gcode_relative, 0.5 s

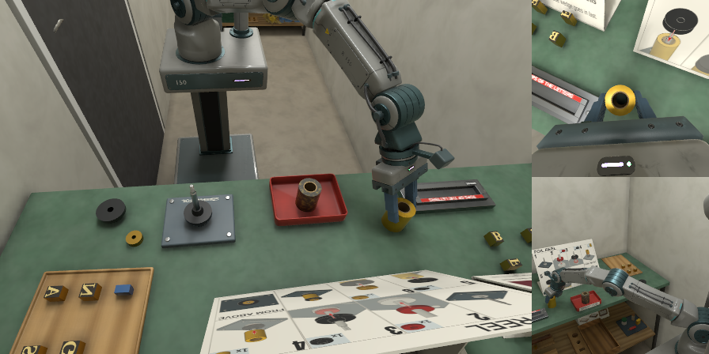R 748 428 53, 43 23 -87, 47 -88 0, 48. Camera 1046 75 562, -63 12 -77, 13 99 4

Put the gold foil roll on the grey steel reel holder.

G91 G1 X-8.7 Y-4.6 Z20.0 A0.0 B0.0 C0.0 S41.7
